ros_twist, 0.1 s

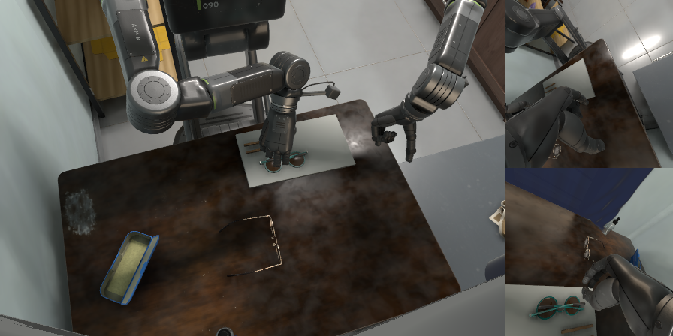R 375 73 115, -1 3 -100, 91 -42 -3, 4, tips 16 40 121, 23 59 124, 6 58 123, -10 40 64, -21 39 58. L 432 328 151, 51 0 -86, 80 37 47, 54, tips 15 0 124, 15 -94 125, 6 -44 74, -10 -40 66, -21 -39 60. Base. Camera 833 -117 1019, -43 11 -89, 22 98 1

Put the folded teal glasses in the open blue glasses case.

right_twist: {linear: {x: -0.060, y: 0.035, z: -0.094}, angular: {x: -0.05, y: 0.02, z: 0.80}}
right_gripper: {position: 0.007}
right_thumb: {thumb_x: 0.006, thumb_y: 0.095, thumb_z: -0.027}
right_index: {index_x: -0.003, index_y: -0.044, index_z: -0.010}
right_middle: {middle_x: -0.003, middle_y: -0.046, middle_z: -0.024}
right_ring: {ring_x: -0.010, ring_y: 0.001, ring_z: -0.022}
right_little: {little_x: -0.001, little_y: 0.003, little_z: -0.012}
left_twist: {linear: {x: 0.000, y: 0.000, z: 0.000}, angular: {x: 0.00, y: 0.00, z: 0.00}}
left_gripper: {position: 0.054}
left_thumb: {thumb_x: 0.000, thumb_y: 0.000, thumb_z: 0.000}
left_index: {index_x: 0.000, index_y: 0.000, index_z: 0.000}
left_middle: {middle_x: 0.000, middle_y: 0.000, middle_z: 0.000}
left_ring: {ring_x: 0.000, ring_y: 0.000, ring_z: 0.000}
left_little: {little_x: 0.000, little_y: 0.000, little_z: 0.000}
cmd_vel: {linear: {x: 0.000, y: 0.000}, angular: {z: 0.00}}
